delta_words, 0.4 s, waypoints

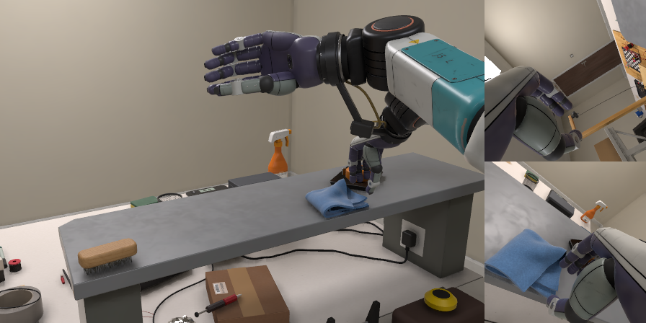R 245 346 966, -2 100 7, -30 -7 95, 42, tips 15 19 122, 21 76 123, 4 76 123, -13 77 119, -27 79 107. L -30 97 646, -95 15 -28, 28 0 -96, 30, tips 15 -25 122, 21 -70 123, 4 -70 123, -12 -71 120, -28 -72 108. Camera 409, 0 30 96, 100 1 0

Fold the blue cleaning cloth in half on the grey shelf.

R left 1 down 5 tipaway 0 open 1t500500500i500500500m500500500r500500500l500500500 L right 0 open 1t500500500i500501500r500500500l500500500
